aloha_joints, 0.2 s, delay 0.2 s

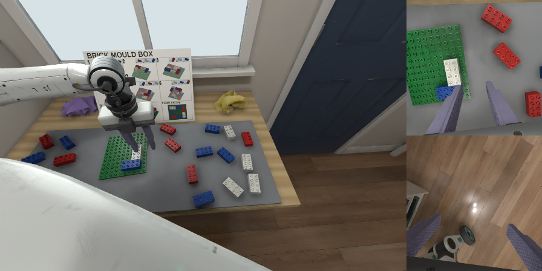R joints 88 108 -91 120 -91 87 -123, 271 -500 121, 0 0 -100, -71 -71 0, 128. L joints 78 78 -85 126 -96 86 82, 347 327 97, 0 0 -100, 54 -84 0, 45. Torso joints 347. Base. Head 22 51. Camera 140 29 531, 58 24 -78, 38 -93 0
[1.368, 1.353, -1.481, 2.207, -1.674, 1.509, 1.424, 0.36, 1.530, 1.884, -1.582, 2.094, -1.587, 1.520, -2.147, 1.00, 0.347, 0.000, 0.000, 0.000, 0.385, 0.890]

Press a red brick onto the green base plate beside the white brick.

[1.436, 1.021, -1.538, 2.240, -1.679, 1.553, 1.797, 0.36, 1.531, 1.885, -1.580, 2.094, -1.585, 1.522, -2.148, 1.00, 0.347, 0.000, 0.000, 0.000, 0.383, 0.890]
